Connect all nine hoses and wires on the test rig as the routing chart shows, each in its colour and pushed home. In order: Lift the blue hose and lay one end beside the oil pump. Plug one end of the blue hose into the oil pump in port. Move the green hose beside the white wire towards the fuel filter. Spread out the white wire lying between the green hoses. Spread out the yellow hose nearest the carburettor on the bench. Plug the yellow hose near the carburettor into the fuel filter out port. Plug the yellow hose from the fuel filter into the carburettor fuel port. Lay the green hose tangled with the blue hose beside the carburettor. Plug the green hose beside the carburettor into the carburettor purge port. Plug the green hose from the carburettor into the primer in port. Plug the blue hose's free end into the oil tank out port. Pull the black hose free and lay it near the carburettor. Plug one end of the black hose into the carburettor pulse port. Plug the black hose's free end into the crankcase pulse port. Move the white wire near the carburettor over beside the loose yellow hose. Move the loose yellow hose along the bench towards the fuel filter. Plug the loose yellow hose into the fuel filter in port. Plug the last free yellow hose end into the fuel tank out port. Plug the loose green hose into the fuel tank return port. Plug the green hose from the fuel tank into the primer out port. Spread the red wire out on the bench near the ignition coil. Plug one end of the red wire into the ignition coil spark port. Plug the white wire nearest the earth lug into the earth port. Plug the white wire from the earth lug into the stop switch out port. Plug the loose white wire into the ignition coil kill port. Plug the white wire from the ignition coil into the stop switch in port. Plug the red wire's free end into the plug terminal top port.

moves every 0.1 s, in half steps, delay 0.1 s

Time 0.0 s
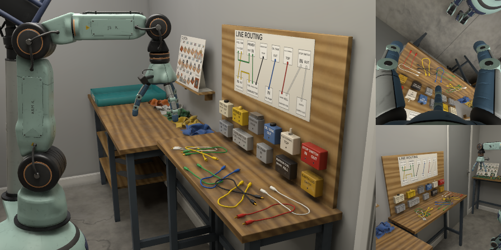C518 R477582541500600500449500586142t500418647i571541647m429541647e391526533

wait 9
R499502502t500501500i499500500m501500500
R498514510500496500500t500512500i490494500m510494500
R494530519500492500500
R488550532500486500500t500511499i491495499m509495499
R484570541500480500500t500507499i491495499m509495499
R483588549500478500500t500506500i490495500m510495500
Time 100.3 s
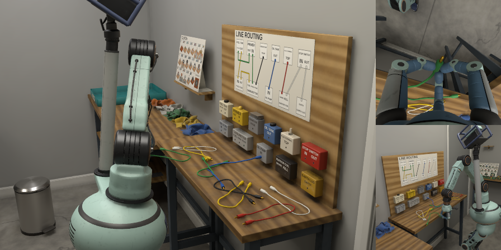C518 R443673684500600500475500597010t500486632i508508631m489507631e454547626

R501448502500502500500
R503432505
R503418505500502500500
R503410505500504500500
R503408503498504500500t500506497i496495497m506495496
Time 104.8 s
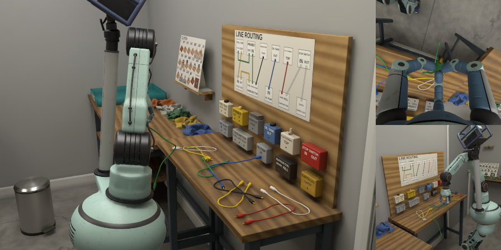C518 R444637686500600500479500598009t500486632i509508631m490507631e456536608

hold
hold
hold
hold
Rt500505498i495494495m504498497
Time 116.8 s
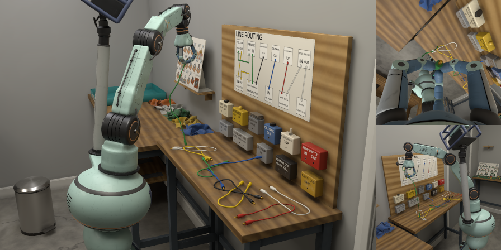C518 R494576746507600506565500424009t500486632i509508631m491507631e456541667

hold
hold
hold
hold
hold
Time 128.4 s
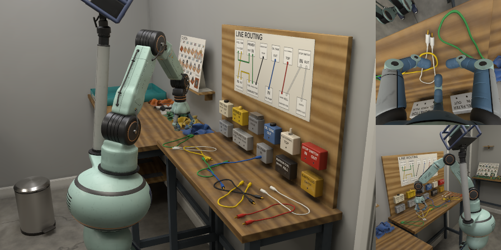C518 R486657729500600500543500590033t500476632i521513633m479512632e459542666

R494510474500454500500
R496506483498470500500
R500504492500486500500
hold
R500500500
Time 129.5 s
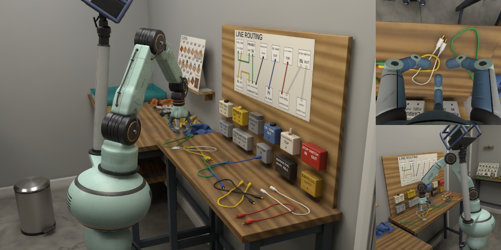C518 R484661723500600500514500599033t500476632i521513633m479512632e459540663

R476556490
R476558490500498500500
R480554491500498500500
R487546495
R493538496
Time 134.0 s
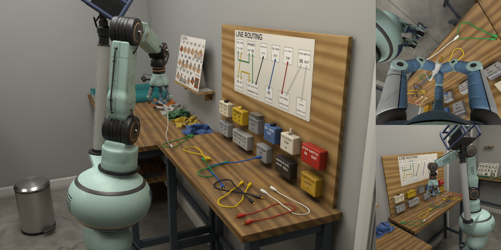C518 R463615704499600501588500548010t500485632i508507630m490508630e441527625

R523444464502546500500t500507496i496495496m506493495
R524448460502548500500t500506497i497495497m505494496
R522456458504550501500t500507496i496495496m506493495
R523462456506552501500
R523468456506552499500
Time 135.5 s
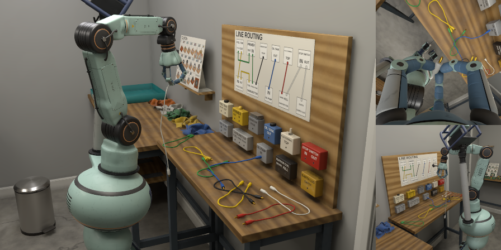C518 R482587672512599512567501426010t500485632i508507630m490508631e417530600

R503498497t500505497i499496498m502494497
R502500500498500500500
hold
Rm503495497
hold
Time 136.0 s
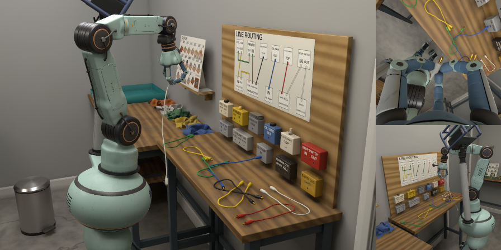C518 R483586671513599511565500424010t500484632i508507630m489507631e416530600

hold
hold
hold
hold
hold
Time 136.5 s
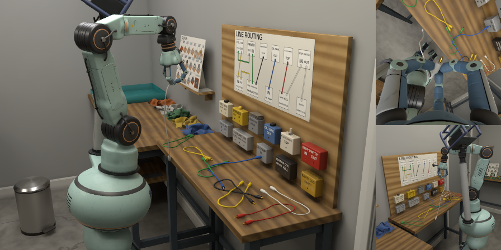C518 R483586671513599511565500424010t500484632i508507630m489507631e416530600

hold
hold
hold
hold
hold
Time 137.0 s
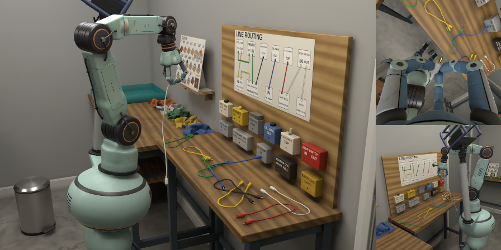C518 R483586671513599511565500424010t500484632i508507630m489507631e416530599

hold
hold
hold
hold
hold
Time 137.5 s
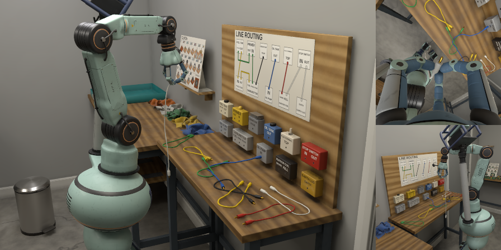C518 R483586671513599511565500424010t500484632i508507630m489507631e416530600

hold
hold
hold
hold
hold
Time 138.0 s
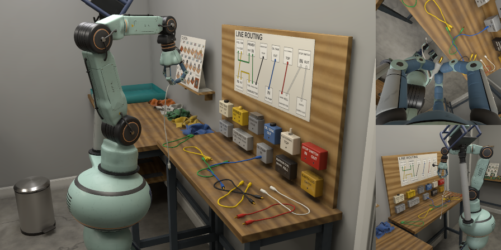C518 R483586671513599511565500424010t500484632i508507630m489507631e416530600

hold
hold
hold
hold
Ri500495499
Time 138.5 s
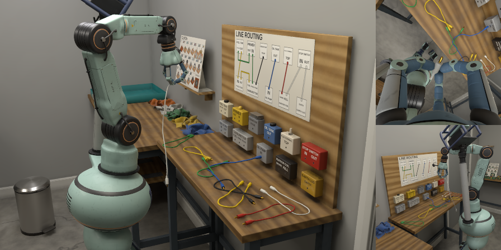C518 R483586671513599511565500424010t500484632i508507630m489507631e416530600

hold
hold
hold
hold
hold
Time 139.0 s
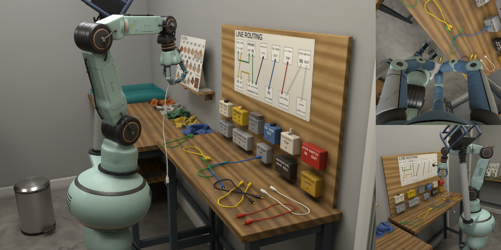C518 R483586671513599511565500424010t500484632i509506631m489507631e416530600

R499486506503494497500
R499470512506486493500
R500454518511476490500
R500442525513470489500
R503436532515464487500
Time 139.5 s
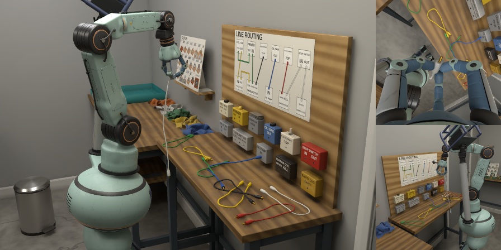C518 R483578674517597519574500433010t500484632i509506631m489507631e416530598

R506438534517458490500
R512444538516452492500i499496498
R514454543514450493500t500507496i498495497m504494496
R517468547509450496500t500508495i497495496m505494495
R521478548506448499500i496494496m506493495
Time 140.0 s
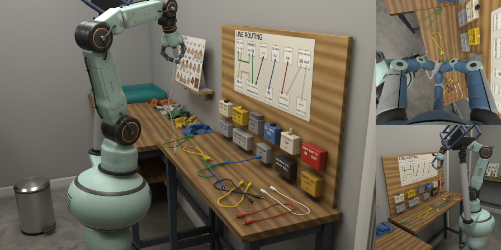C518 R485563685512592538595500469010t500484632i509506630m490507631e416529602

R525490549504446501500
R525500551502448500500t500506497i499496499m503495497
R525514549500448500500t500507496i498496498m503494496
R524528545498450500500t500506497i499496499m502495497
R517550531494462499500i499496498
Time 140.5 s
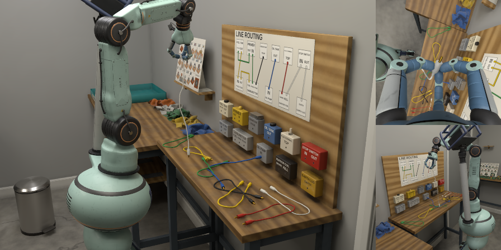C518 R491563698492591540598500519010t500484632i509506631m490507631e430526617

R506566516492476498500t500507496i498495497m504494496
R500574500493488496500t500506496i499496498m503495497
R499576487491496496500t500507496i498495497m504494496
R501574478491500496500t500508495i497495496m505493495
R504570474491500496500i496494496
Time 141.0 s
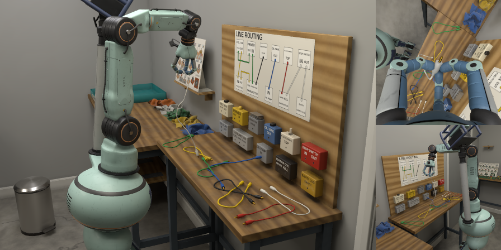C518 R492582700488594531594501534010t500484632i509506630m490507631e436526622

R507568469491500496500
R508568467491500496500
R508566465489500495500
R509568463489500495500
R510568465490500498500
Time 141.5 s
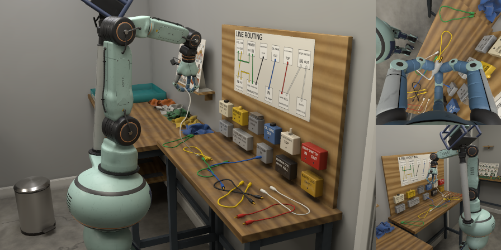C518 R495601691491597523594500535010t500484632i508506630m490507631e434526621

R510568467490500498500
R510570467489500495500
R508570467489500495500
R505572470491500496500
R504572476491500496500
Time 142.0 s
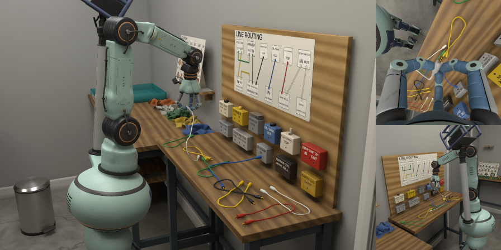C518 R497621681494599514594501535010t500484632i508506630m490507631e436526623

R499570487491500496500
R492570498491500496500
R487570509491500496500
R483572519493500496500
R479568528495500497500
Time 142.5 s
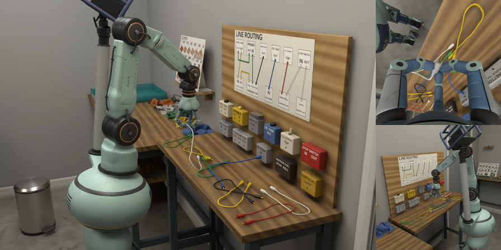C518 R496638680497600506594501535010t500484632i508506630m490507631e443527629

R474564531495500497500
R475560537496500499500
R477558544496500499500
R478556550
R476554550500498498500
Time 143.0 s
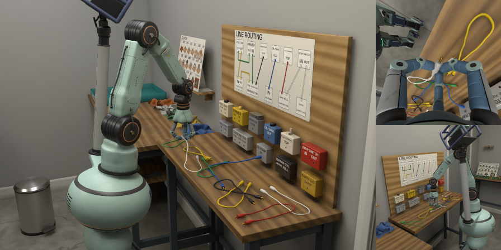C518 R490656689499600500594501535010t500484632i508506630m490507631e453531641

R475552552
R479550555500498500500
R481548555500498500500
R481546553500496500500
R480542549
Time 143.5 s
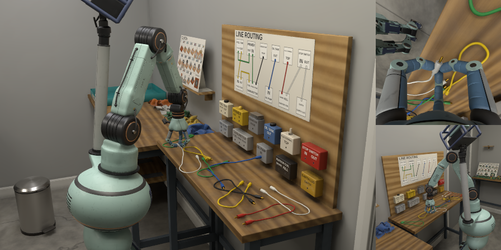C518 R484670703500600499593500536010t500484632i508506630m490507630e460538657

R480540540502498500500
R488536526
R498526510i499495498m503494497
R500514502t500506496i500496499m502495497
hold
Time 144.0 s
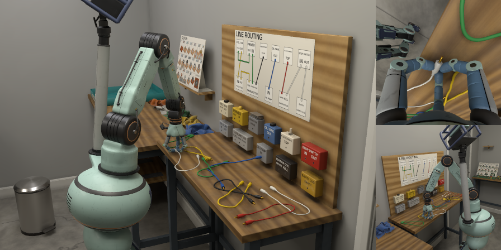C518 R480681712500600499593500538010t500484632i508506630m490507631e463545669

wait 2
Rt500505497i500497499m501496498
Rt500502499i500499500m500499500
Rt500499500i501500500m499500500
Rt500497500i503502500m497502500
Rt500495500i505502500m496502500
Rt500491501i512506501m490505501
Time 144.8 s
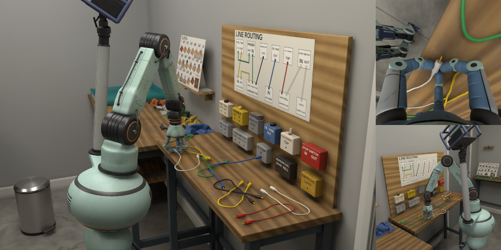C518 R480681712500600500593500538013t500482632i509507631m489508631e463545669

Rt500495500i510504501
Ri507503501m494503501
Ri503501501
Rm499500501
R500498500
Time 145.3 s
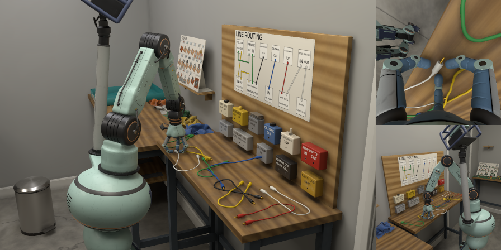C518 R480681712500600500593500538032t500475632i520512632m480512632e463545669

R500486500
R500474500
R500460500
R500452500
R500450500
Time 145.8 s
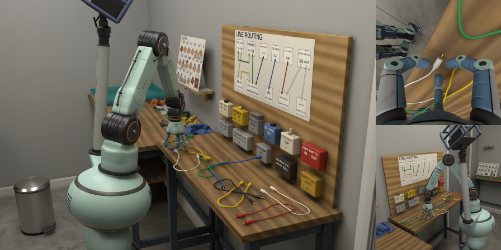C518 R480677712500600500593500538033t500475632i521512632m479512633e461542665

R500450500
R500460500
R500472500
R500484500
hold
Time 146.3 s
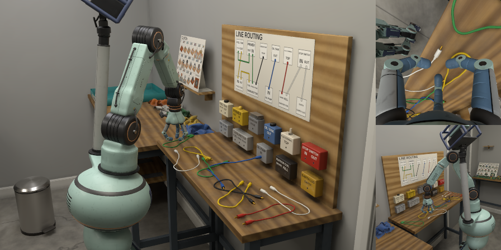C518 R480664712500600500593500538033t500475632i521512632m479512633e457537658

hold
hold
hold
R513494491500494500500t500497500i503501500m497501500
R529488482500488500500
R550484473500480500500m498501500
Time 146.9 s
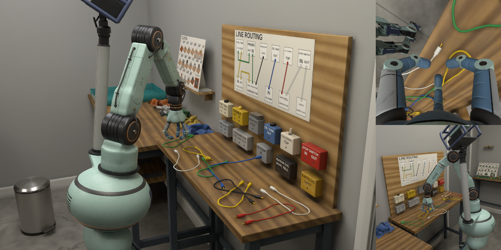C518 R482662711500600500591500541035t500474632i522512632m478513633e457537657

R570480463500472500500i501501500
R586478451500466500500
R596480441498462500500
R600486442499460498500
R600496444499460498500
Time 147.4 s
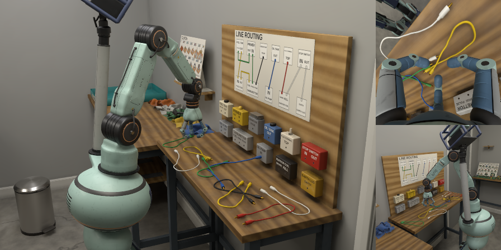C518 R503657699499600500575501566038t500472632i523514632m477513633e461536650

R591504448498464500500
R577510455500470500500
R555514466500478498500
R534512477499486498500
R515506489
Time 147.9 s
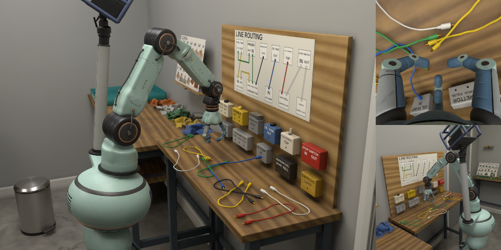C518 R524659687499600500554500584038t500472632i523514632m477513633e470539648

hold
R500500500
hold
R500500500500498500500
hold
R500500500500500500500
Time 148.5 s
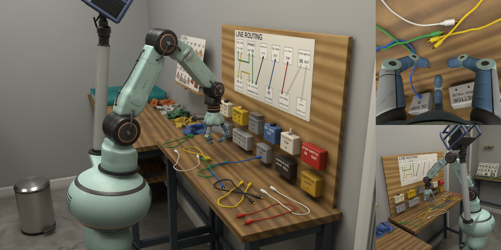C518 R525659686500600500552500585038t500472632i523514632m477513633e472539648

hold
R500504500
R498518500
R496534501
R496554501
R496568499
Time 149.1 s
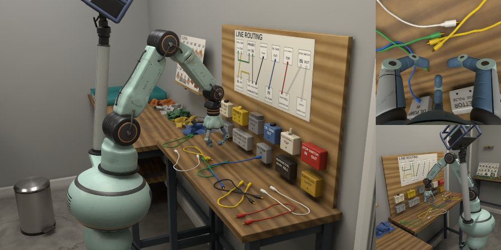C518 R524663686500600500553500585038t500472632i523514632m477513633e473541649

R496564499
R496552499
R498540501
R500530502
R506518510
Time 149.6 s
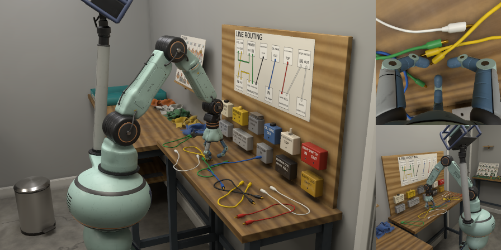C518 R523679686500600500553501585038t500472632i523514632m477513633e481547654

R514510518
R515504522
R515502524t500500501
R512500528
R511500529
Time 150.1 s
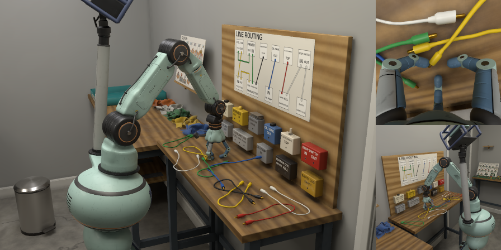C518 R526681690500600500552501585038t500472632i523514632m477513633e483551658

R511500529
R511500529
R511500529
R511498529t500501500
R509484521t500503499i497498499m504498499
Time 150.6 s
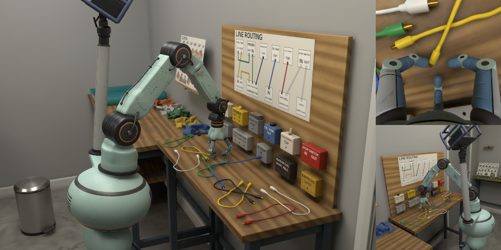C518 R530681699500600500553501585038t500472633i523514632m477513633e485554662

R505468512t500506497i493496496m508496496
R507452504t500508496i489494494m511494494
R510442500t500499501i501501501m499500501
R515436497t500500501i500500501m500500501
R517436496t500497502i505503504m494503504
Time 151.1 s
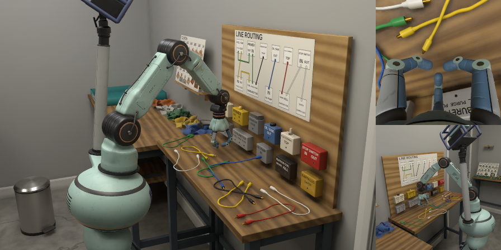C518 R532670702500600500552500585025t500478631i517510630m483510630e482551660

R515446497t500499501
R511464498
R508480500
hold
hold
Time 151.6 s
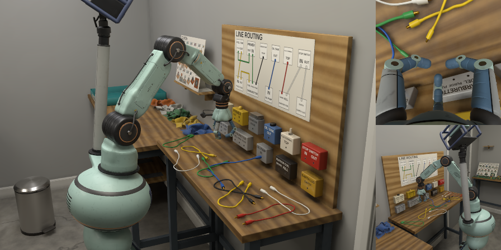C518 R535659701500600500553500585032t500476633i521512632m479512633e479547657

hold
hold
R486502490500504500500
R474502479500506500500
R471502477500506498500
R474500479500506500500
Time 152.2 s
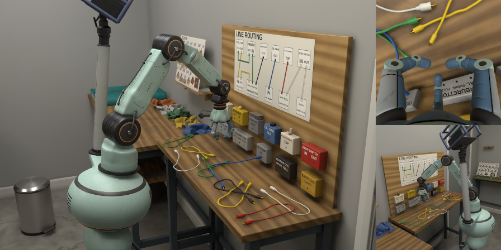C518 R533659699500600500554500584032t500476633i521512632m479512633e478546655

R484500488500504500500
hold
hold
hold
hold
R496512501
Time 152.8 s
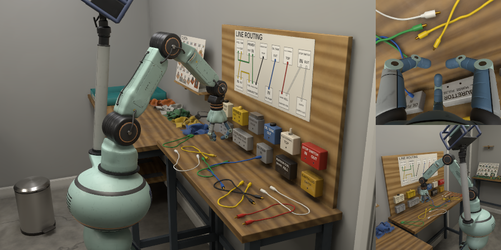C518 R529660696501600500557500582032t500476633i521512632m479512633e475543653

R491526502
R485544503
R481554504
R481560504500498502500
R485558505
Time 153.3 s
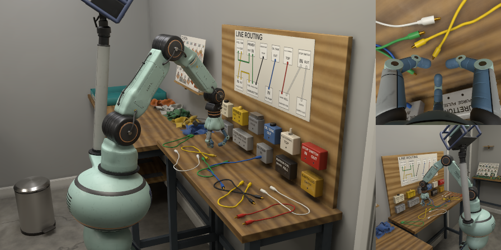C518 R526670697500600500557500582032t500476633i521512632m479512633e477546656

R489546502
R496532499
R498524500
R500520500
R500512500
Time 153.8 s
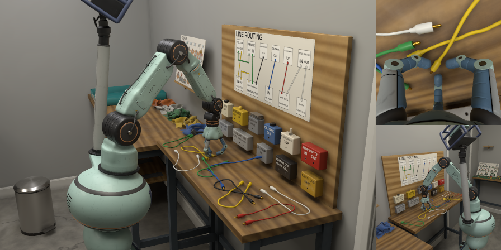C518 R524680697500600500556501583032t500476633i521512632m479512633e482551660

Rt500507500i495497500m505497500
Rt500502500i499499499m502499499
Rt500504499i496497498m505497497
Rt500505498i492495495m509495495
Rt500508497i489494494m511494494
